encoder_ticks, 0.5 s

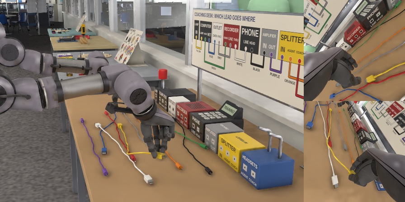R joints 13 -1 83 17 -63 -45, 547 -222 885, 9 -13 -99, 78 62 -1, 10, tips 16 34 124, 22 60 125, 5 58 125, -12 43 56, -28 40 51. L joints 26 -4 56 -15 -45 2, 628 259 874, 1 18 -98, -100 4 0, 30, tips 15 -25 125, 22 -69 125, 5 -69 125, -11 -40 66, -27 -38 60. Torso joints 603. Base. Camera 127 -1104 1291, 40 88 -26, 91 -42 0
2193,2034,2998,2237,1329,1541,10,16,34,124,22,60,125,5,58,125,-12,43,56,-28,40,51,2344,2000,2682,1874,1536,2071,30,15,-25,125,22,-69,125,5,-69,125,-11,-40,66,-27,-38,60,603,0,0,2048

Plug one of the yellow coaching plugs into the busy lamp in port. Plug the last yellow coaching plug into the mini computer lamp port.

2193,2035,2997,2237,1329,1541,0,20,67,110,21,42,118,5,43,117,-12,43,56,-27,40,51,2322,2000,2670,1931,1580,1973,10,16,-35,122,22,-62,124,5,-63,124,-11,-40,65,-27,-38,59,603,0,0,2048
